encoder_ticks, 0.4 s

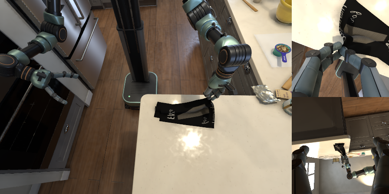R joints 27 19 81 66 -104 -164, 546 -201 1075, 1 72 -69, -100 6 5, 126, tips 0 -75 145, 12 74 147, -12 74 147. L joints 25 35 76 34 -96 104, 547 484 1013, 13 0 -99, 37 -93 5, 0, tips 0 7 146, 12 -5 147, -12 -5 148. Torso joints 875. Camera 859 242 1586, -47 -11 -88, -6 99 -9
2350,2269,2971,2801,866,180,126,0,-75,145,12,74,147,-12,74,147,2328,2451,2916,2433,959,3234,0,0,7,146,12,-5,147,-12,-5,148,875

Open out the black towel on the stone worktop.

2350,2269,2972,2801,866,180,126,0,-76,145,12,74,147,-12,74,147,2314,2464,2922,2448,958,3195,0,0,-9,138,12,7,142,-12,9,141,875
